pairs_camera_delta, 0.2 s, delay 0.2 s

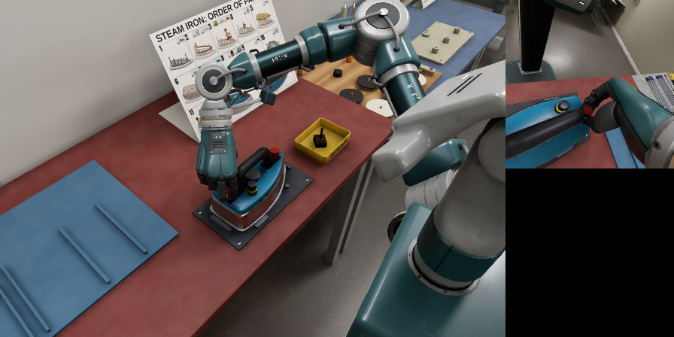R -51 45 787, 1 68 73, 5 73 -68, 7, tips 16 34 124, 24 54 126, 6 57 126, -10 42 56, -22 41 51. Base. Camera 707, 0 -69 -72

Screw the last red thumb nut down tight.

position x=-1 y=-1 z=+0 rotation rx=+0.0 ry=+1.1 rz=+1.9 grip=-3 thumb thumb_x=+0 thumb_y=+0 thumb_z=+0 index index_x=+0 index_y=+0 index_z=-1 middle middle_x=+0 middle_y=-1 middle_z=-1 ring ring_x=-1 ring_y=+1 ring_z=-1 little little_x=+0 little_y=+1 little_z=-1 | base forward=+0 left=+0 turn_left=+0.0
